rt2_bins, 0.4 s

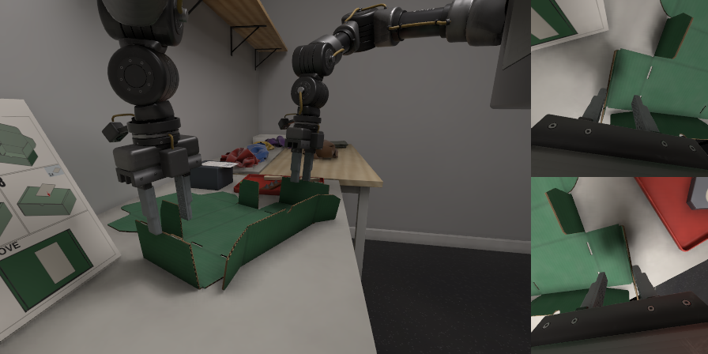R 498 -141 888, 3 11 -99, -16 -98 -12, 46. L 560 237 888, -1 -12 -99, -15 -98 12, 45. Base. Camera 226 538 1052, 47 -85 -22, -87 -49 1

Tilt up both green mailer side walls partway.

0 127 112 142 126 125 128 150 130 144 144 127 124 129 117 128 128 128
